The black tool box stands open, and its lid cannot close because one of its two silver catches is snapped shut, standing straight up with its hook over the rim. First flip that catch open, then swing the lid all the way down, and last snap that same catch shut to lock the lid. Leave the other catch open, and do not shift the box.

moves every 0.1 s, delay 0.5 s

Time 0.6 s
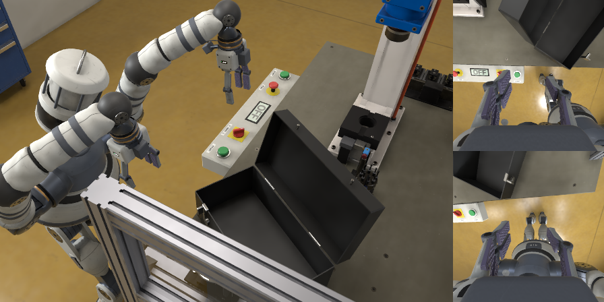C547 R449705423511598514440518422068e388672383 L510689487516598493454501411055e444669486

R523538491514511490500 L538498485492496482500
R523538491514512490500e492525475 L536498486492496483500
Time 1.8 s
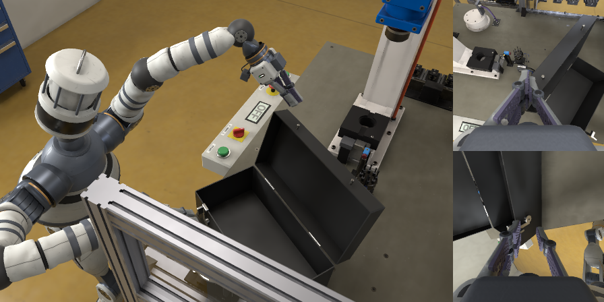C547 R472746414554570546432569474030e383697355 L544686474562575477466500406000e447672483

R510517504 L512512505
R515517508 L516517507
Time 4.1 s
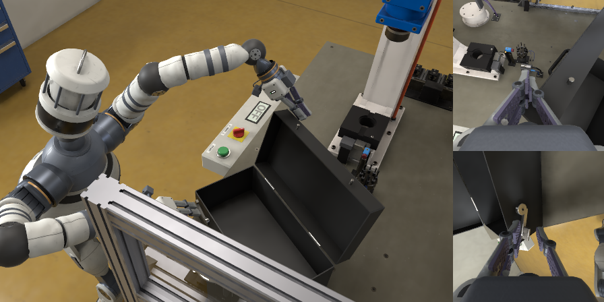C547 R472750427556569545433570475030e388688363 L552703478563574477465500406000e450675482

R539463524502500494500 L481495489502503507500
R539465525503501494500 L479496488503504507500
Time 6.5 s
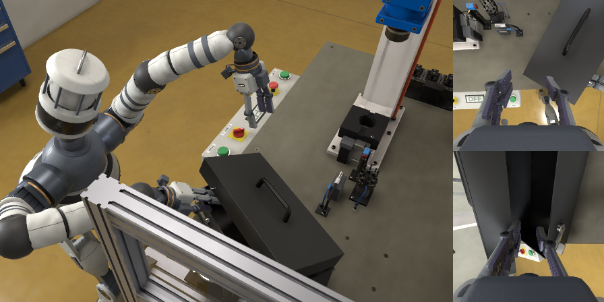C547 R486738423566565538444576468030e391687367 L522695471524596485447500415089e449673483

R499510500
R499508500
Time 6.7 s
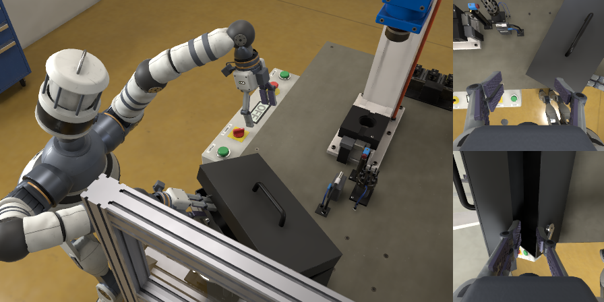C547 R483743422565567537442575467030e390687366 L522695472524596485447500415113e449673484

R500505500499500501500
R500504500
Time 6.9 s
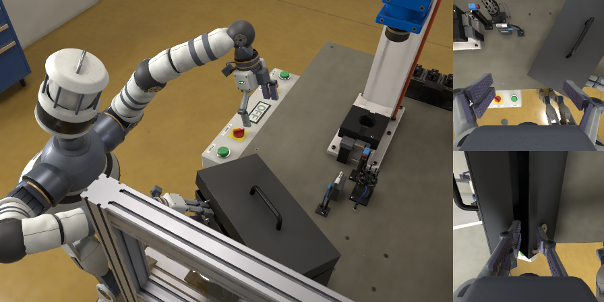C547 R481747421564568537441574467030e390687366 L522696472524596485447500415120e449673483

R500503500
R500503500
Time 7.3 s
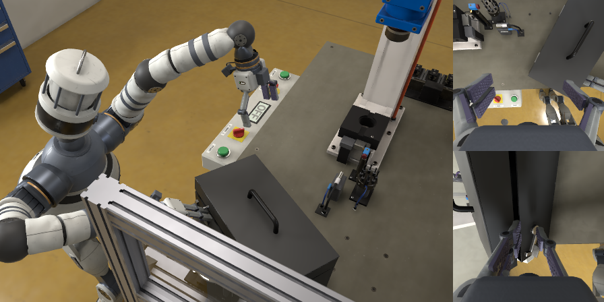C547 R481751420563569536440573466030e391687366 L522695472524596485447500415120e449673483

R500503500
R500503501
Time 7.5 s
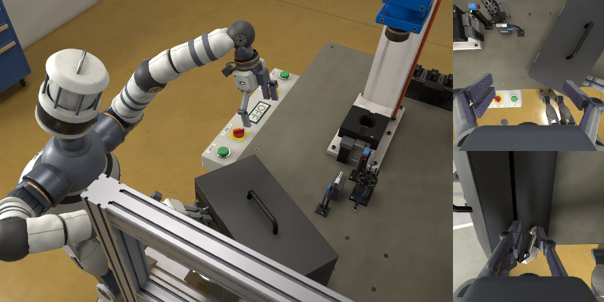C547 R481751420563569536440572465029e391687367 L522695472524596485447500415120e449673483

R500503501
R500502501
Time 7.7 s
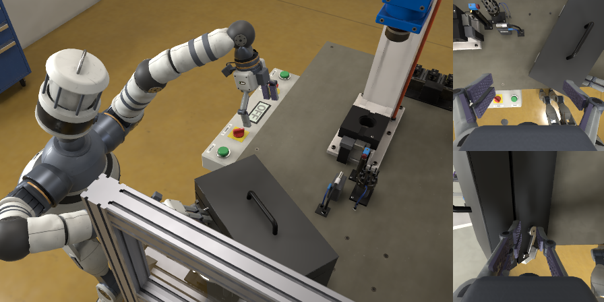C547 R481752420563569536440572465029e391687367 L522695472524596485447500415120e449673483

R500503500 L500500500
R501503500
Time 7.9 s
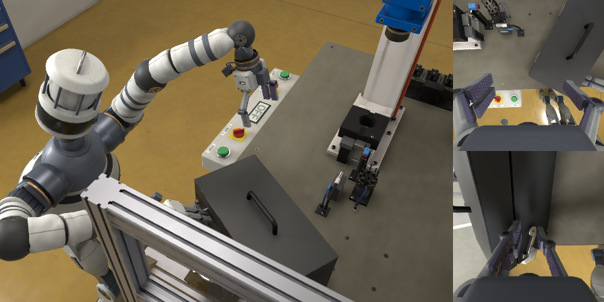C547 R481752420563569536440572465029e392687367 L522695472524596485447500415120e449673483

hold
R500502500
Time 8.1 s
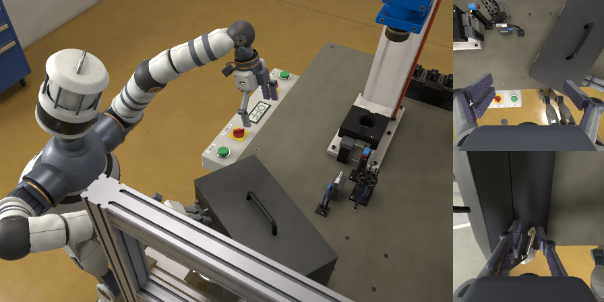C547 R481753420563569536440572465029e392686367 L522695472524596485447500415120e449673483

hold
hold
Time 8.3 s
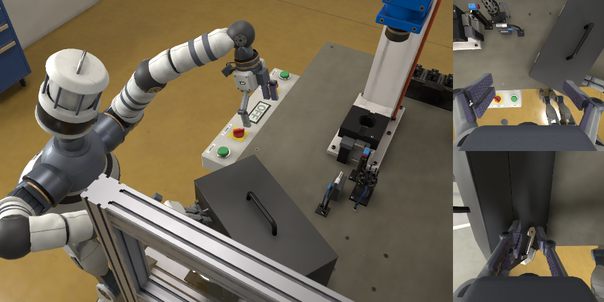C547 R481754420563569536440572465030e392686368 L522695472524596485447500415120e449673483

hold
R491501498
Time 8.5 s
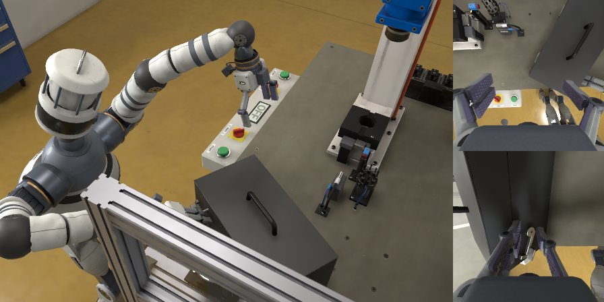C547 R481754420563569536440572465030e392686368 L522695472524596485447500415120e449673483

R482503498501500501500
R474504508503501503500e486490501
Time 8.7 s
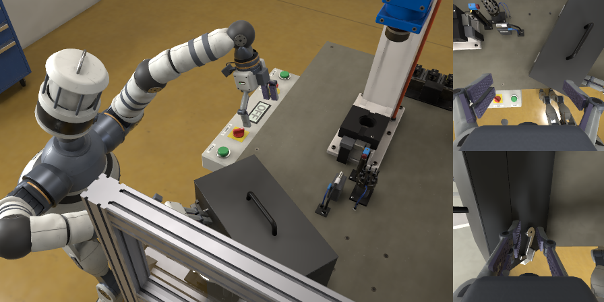C547 R481754420563569536440572465030e392686368 L522695472524596485447500415120e449673483

R471506520506501504500e491485511
R470507528507500505500e495482517
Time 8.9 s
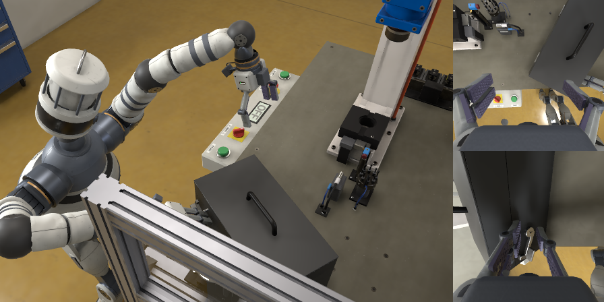C547 R481754420563569536440572465030e392686368 L522695472524596485447500415120e449673483

R471511531508499507500e500491510
R478516528507499506500e509521482
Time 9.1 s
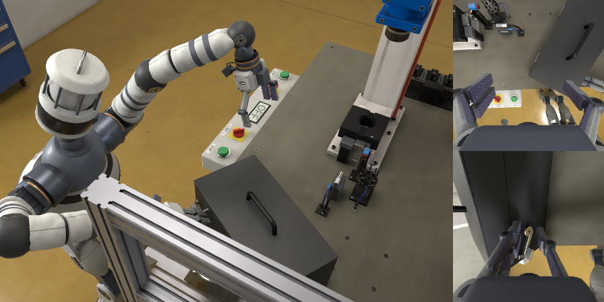C547 R477755420563569536440572466030e390685368 L522695472524596485447500415120e449673483

R488523521506499504500e517543465
R503525507e520542473
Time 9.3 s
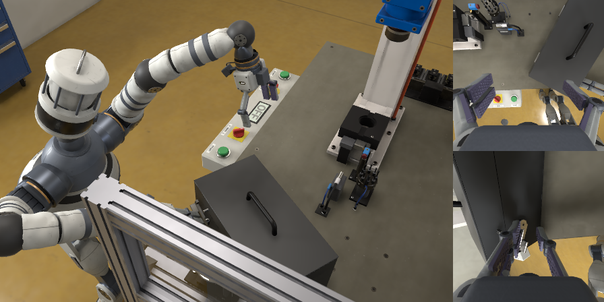C547 R472756423561569538438572469030e387682369 L522695472524596485447500415120e449673484

R512523500e518528487
R517515502
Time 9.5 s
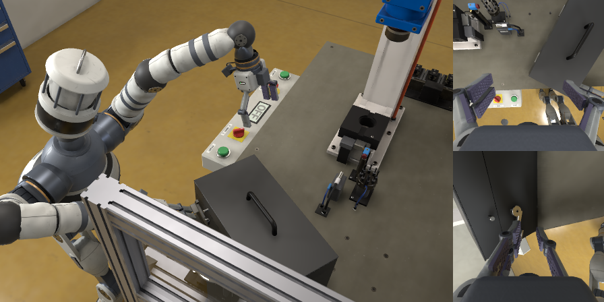C547 R466757429558570542435571472030e387679373 L522695472524596485447500415120e449673484

R516504507500500500500
R508494511
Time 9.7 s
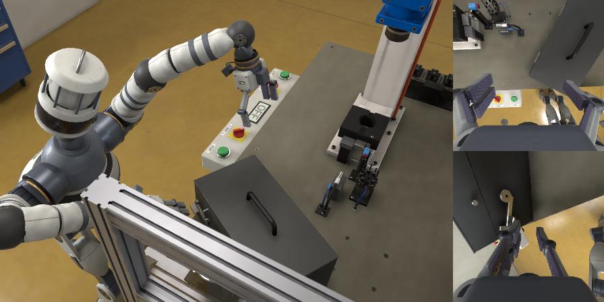C547 R463762434556570545433570475030e390687366 L522696472524596485447500415120e449673483

R500484511
R497476506e491482509
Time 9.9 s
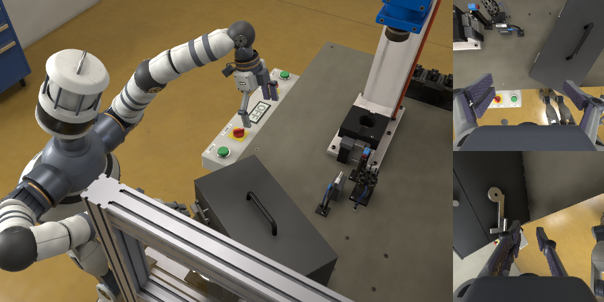C547 R465767434556570546433570476030e394694363 L522695472524596485447500415120e449673483

R500472500e486480508
R505473493e485487501
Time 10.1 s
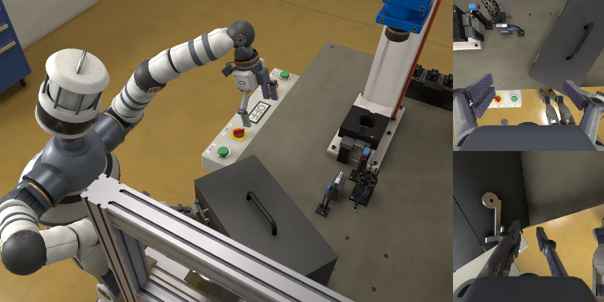C547 R468768435555570546433570476030e398695364 L522695472524596485447500415120e449673483

R508477489
R509480487
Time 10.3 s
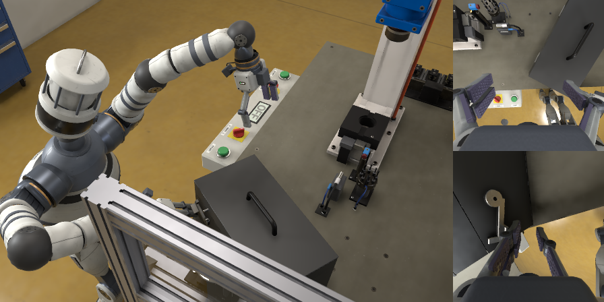C547 R469766437555570545432569476029e398693366 L522695472524596485447500415120e449673483

R508486487
R507490488
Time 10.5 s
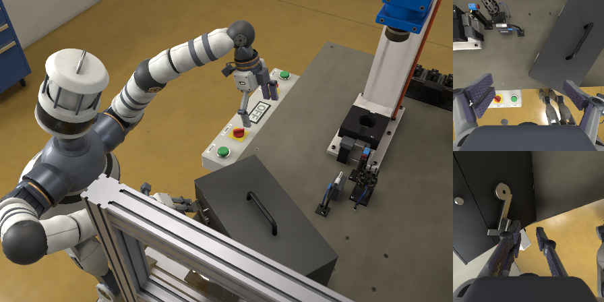C547 R468760437555570545432570476029e395688368 L522695472524596485447500415120e449673484

R506493490
R504496494
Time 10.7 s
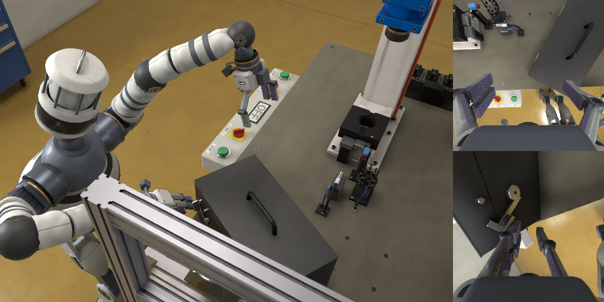C547 R469755435555570545432570476029e393688367 L522695472524596485447500415120e449673483

hold
R501499499
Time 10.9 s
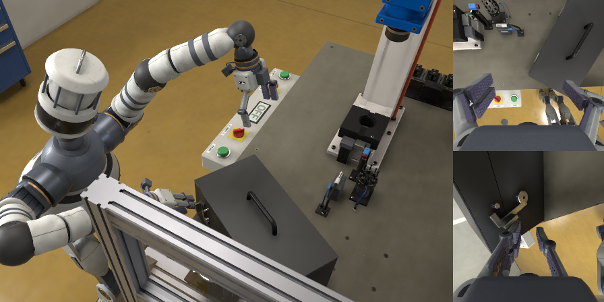C547 R471753433555570546432569476030e392690364 L522695472524596485447500415120e449673483

hold
hold
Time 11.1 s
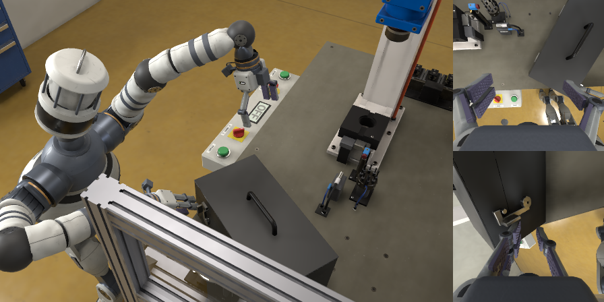C547 R472751431555570546432570475030e391692362 L522695472524596485447500415120e449673483

R492501499
R482501499500500500540
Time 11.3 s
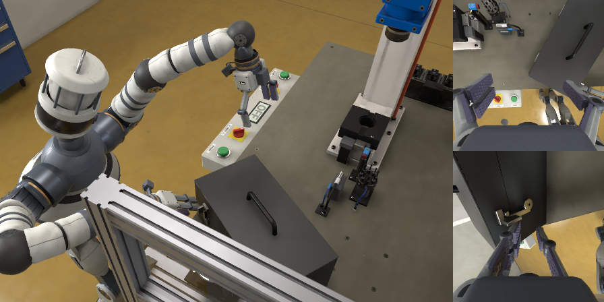C547 R472751431555570546432569475030e391692362 L522695472524596485447500415120e449673483

R476491495
R477479491500500500540
R477471488500500500540
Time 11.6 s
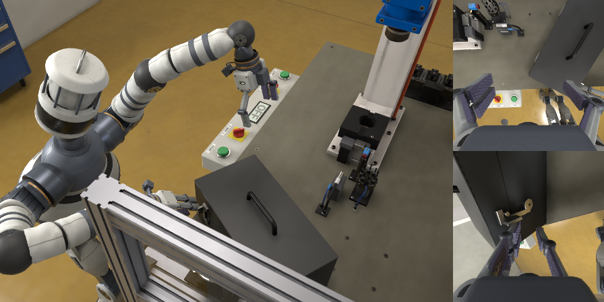C547 R472751431555570546432570475030e391692362 L522695472524596485447500415120e449673483

R478468488500500501540e471506487
R481471491500500501540
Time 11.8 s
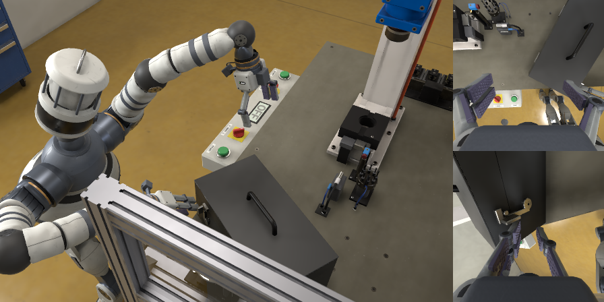C547 R469751430555570546433570476030e388691362 L522695472524596485447500415120e449673483

R486477493500499501540
R493487496500499501540
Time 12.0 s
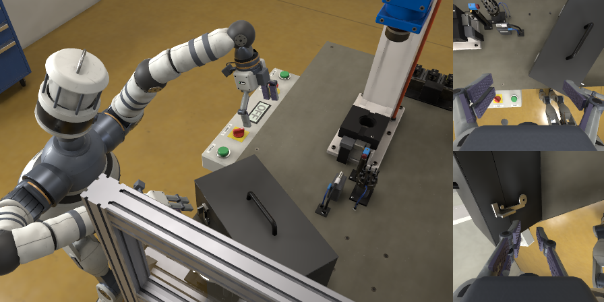C547 R464747428556569546433570476031e383690359 L522695472524596485447500415120e449673483

R498494499500500500540
R500499500500500500531
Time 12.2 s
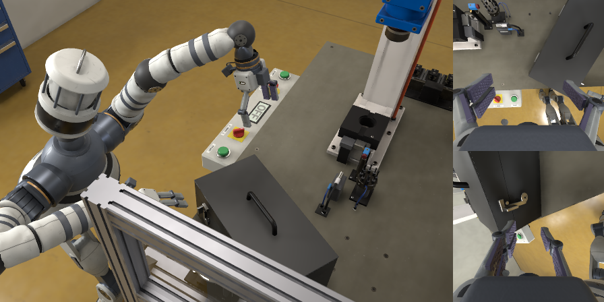C547 R460741426556569545433570476070e376691357 L522695472524596485447500415120e449673483

hold
hold
